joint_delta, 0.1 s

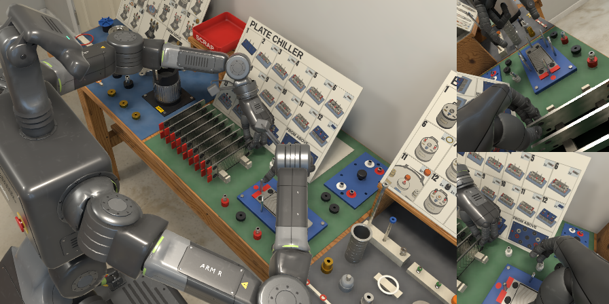R joints 68 60 -61 112 74 -62 50, 486 -189 139, -15 39 -91, 99 14 -10, 77, tips 15 1 124, 24 93 125, 6 93 125, -10 40 66, -21 39 60. L joints 82 15 -85 60 111 -64 -48, 539 -17 52, -14 0 -99, -5 100 0, 0, tips 15 -41 124, 24 -55 126, 6 -55 125, -9 -40 60, -20 -39 55. Torso joints 251. Base. Camera -105 -747 1103, 41 53 -75, 79 -61 0

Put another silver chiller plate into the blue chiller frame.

R497500506490525507489501t500500500i500500500m500500500r500500499l500500500 L509507503517499495515500t501487495i498506498m500505498r500499497l500500499 B500500500
